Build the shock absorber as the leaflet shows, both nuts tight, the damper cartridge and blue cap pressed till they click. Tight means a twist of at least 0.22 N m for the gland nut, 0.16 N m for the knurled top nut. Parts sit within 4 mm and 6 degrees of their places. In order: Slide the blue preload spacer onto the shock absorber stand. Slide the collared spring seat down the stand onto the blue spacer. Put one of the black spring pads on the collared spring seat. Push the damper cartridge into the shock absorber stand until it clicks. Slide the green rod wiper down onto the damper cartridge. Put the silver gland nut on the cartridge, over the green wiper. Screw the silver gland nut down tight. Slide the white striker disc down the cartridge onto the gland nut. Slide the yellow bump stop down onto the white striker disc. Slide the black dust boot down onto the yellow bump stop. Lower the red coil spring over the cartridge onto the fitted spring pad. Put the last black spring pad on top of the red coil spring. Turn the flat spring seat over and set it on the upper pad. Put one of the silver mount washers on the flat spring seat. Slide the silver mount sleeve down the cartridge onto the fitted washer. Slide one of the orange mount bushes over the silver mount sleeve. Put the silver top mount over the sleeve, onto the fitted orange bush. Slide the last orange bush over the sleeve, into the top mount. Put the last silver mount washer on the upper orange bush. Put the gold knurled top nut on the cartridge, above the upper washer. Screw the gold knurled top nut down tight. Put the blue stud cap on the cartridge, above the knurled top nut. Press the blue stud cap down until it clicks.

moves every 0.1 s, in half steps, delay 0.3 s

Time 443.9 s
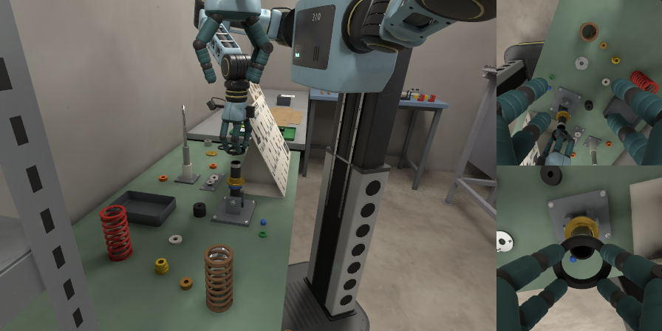C524 R492573443498600503537498593030t519480629i519526630m481525630r481481630e467482503 L495514371496600499402496480055t519536631i519464631m481464631r481536631e559480335

R502520504
R502514504
R500514502
R500522502
R498532502
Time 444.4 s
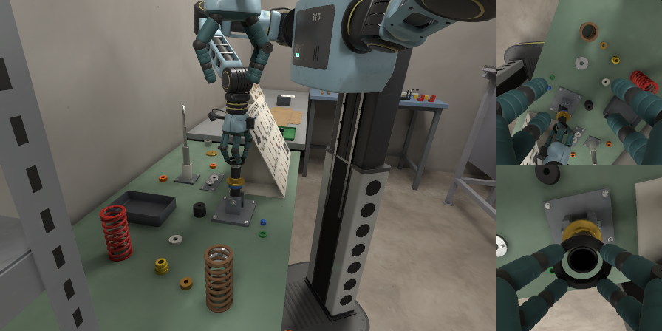C524 R493580443498600503537498593030t519480629i519526630m481525630r481481630e467485501 L495514371496600499402496480055t519536631i519464631m481464631r481536631e559480335

R500544504
R502550504
R502544504e504524484
R502536502
R502526502
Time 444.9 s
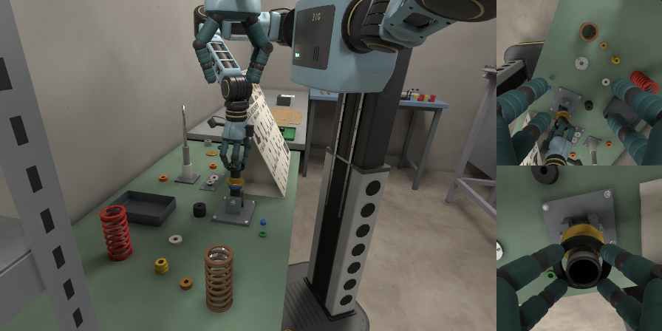C524 R492585443498600503536498593030t519480629i519526630m481525630r481481630e467488500 L495514371496600499402496480055t519536631i519464631m481464631r481536631e559480335

R502522502
R500526502
R500530502
R500524502
R502514502
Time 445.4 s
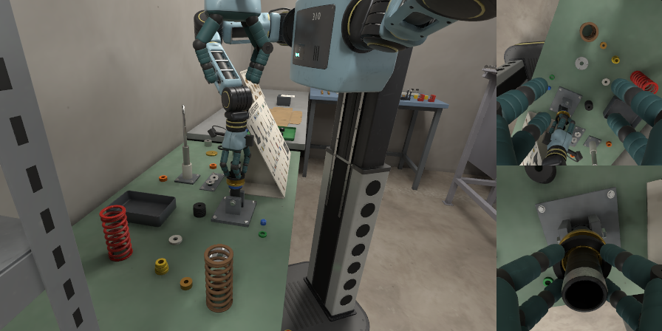C524 R492592443498600503536498593030t519480629i519526630m481525630r481481630e467493498 L495514371496600499402496480055t519536631i519464631m481464631r481536631e559480334

Rt499509497i500478492m500481494r500519492
Rt499493501i500497499m500499500r500497500
Rt499482502i500512501m500513501r500482501 L500500502
R500508502t499480502i500515501m500516501r500479501
Rt500485501i500517501m500519501r500478501
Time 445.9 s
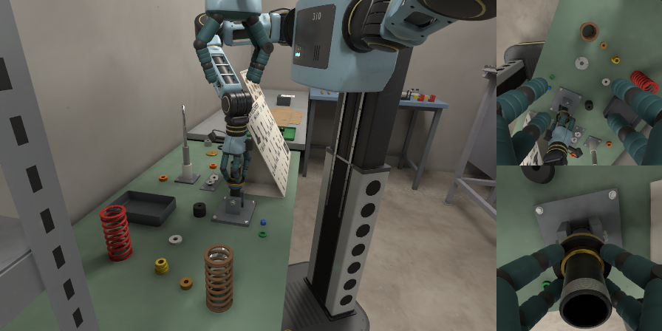C524 R492595443498600503537498593031t519479629i519526630m481525630r481480630e468494497 L495513371496600499402496480055t519536631i519464631m481464631r481536631e559480334

Rt500495500i500513501m500514501r500490501
Ri500504500m500504500r500498500
Rt500501500i500499500m500499500
Rm500497500
Ri500498500
